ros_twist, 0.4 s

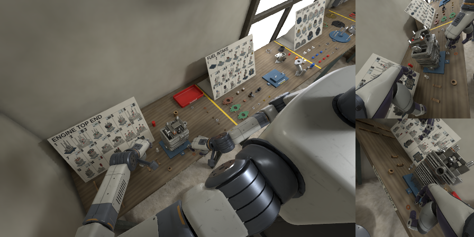R 318 58 59, -1 0 -100, 88 47 -1, 14, tips 17 26 106, 17 67 108, 6 43 74, -10 40 66, -21 39 60. L 417 297 170, 0 0 -100, -67 74 0, 81, tips 15 2 124, 24 -95 125, 6 -95 125, -10 -40 66, -21 -39 59. Base. Camera 88 344 950, 44 -31 -84, -58 -82 0

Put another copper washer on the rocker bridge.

right_twist: {linear: {x: 0.032, y: -0.006, z: -0.094}, angular: {x: 0.00, y: 0.00, z: 0.00}}
right_gripper: {position: 0.014}
right_thumb: {thumb_x: 0.000, thumb_y: 0.000, thumb_z: 0.000}
right_index: {index_x: 0.000, index_y: 0.000, index_z: 0.000}
right_middle: {middle_x: 0.000, middle_y: 0.000, middle_z: 0.000}
right_ring: {ring_x: 0.000, ring_y: 0.000, ring_z: 0.000}
right_little: {little_x: 0.000, little_y: 0.000, little_z: 0.000}
left_twist: {linear: {x: 0.000, y: 0.000, z: 0.000}, angular: {x: 0.00, y: 0.00, z: 0.00}}
left_gripper: {position: 0.082}
left_thumb: {thumb_x: 0.000, thumb_y: 0.000, thumb_z: 0.000}
left_index: {index_x: 0.000, index_y: 0.000, index_z: 0.000}
left_middle: {middle_x: 0.000, middle_y: 0.000, middle_z: 0.000}
left_ring: {ring_x: 0.000, ring_y: 0.000, ring_z: 0.000}
left_little: {little_x: 0.000, little_y: 0.000, little_z: 0.000}
cmd_vel: {linear: {x: 0.000, y: 0.000}, angular: {z: 0.000}}
